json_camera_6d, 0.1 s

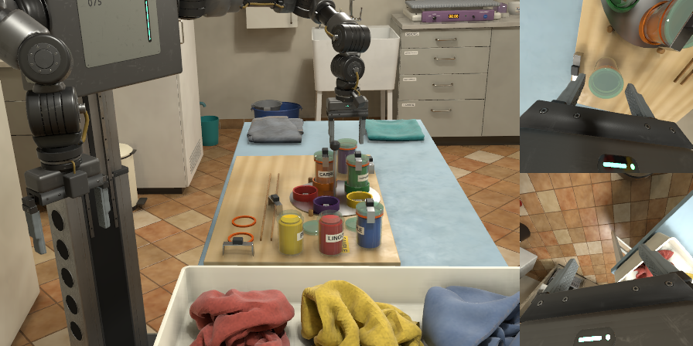R -310 99 1039, 4 93 36, 68 -29 68, 110. L 247 -94 1781, 4 93 36, -100 5 -2, 72. Base. Camera 1522, -4 -93 -36
{"right": {"position": [-0.310, 0.099, 1.039], "rotation": [-0.736, -0.219, 0.640, 0.676, -0.288, 0.679], "gripper": 0.110}, "left": {"position": [0.247, -0.094, 1.781], "rotation": [0.037, 0.359, -0.933, -0.999, 0.048, -0.021], "gripper": 0.072}, "base": [0.000, 0.000, 0.000]}

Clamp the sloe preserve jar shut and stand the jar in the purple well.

{"right": {"position": [-0.310, 0.099, 1.039], "rotation": [-0.736, -0.219, 0.640, 0.676, -0.288, 0.679], "gripper": 0.110}, "left": {"position": [0.249, -0.107, 1.777], "rotation": [0.037, 0.358, -0.933, -0.999, 0.049, -0.020], "gripper": 0.072}, "base": [0.000, 0.000, 0.000]}
